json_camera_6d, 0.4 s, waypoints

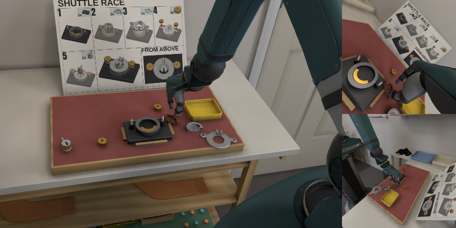R 9 -15 1007, -8 78 63, -39 -60 70, 12, tips 15 28 125, 16 65 126, 6 44 74. Base. Camera 689, 9 -78 -62
{"arm": {"position": [0.009, -0.015, 1.007], "rotation": [-0.916, 0.193, -0.352, -0.394, -0.600, 0.697], "gripper": 0.012, "thumb": [0.015, 0.028, 0.125], "index": [0.016, 0.065, 0.126], "middle": [0.006, 0.044, 0.074]}, "base": [0.000, 0.000, 0.000]}

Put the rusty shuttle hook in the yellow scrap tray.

{"arm": {"position": [0.008, -0.001, 1.020], "rotation": [-0.917, 0.193, -0.350, -0.393, -0.600, 0.697], "gripper": 0.011, "thumb": [0.015, 0.028, 0.125], "index": [0.015, 0.066, 0.125], "middle": [0.006, 0.043, 0.074]}, "base": [0.000, 0.000, 0.000]}
